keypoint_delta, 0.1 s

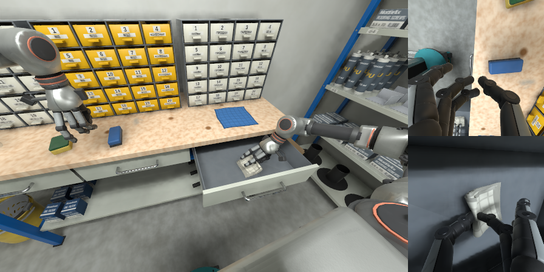R 268 555 431, -37 92 -9, -89 -39 -23, 1, tips 0 -10 146, 23 83 143, 0 9 146, -23 78 145. L -408 292 375, -1 100 0, -24 0 97, 7, tips 0 13 145, 23 -51 147, 0 -11 147, -23 2 139. Base. Camera 1304, 0 66 75, 100 0 0

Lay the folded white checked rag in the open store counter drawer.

R507504502517505503524512505t500512495i500505496m500484493r500500500 L499500500500501505502501496t500499499i500500500m500500500r500499500 B500500500
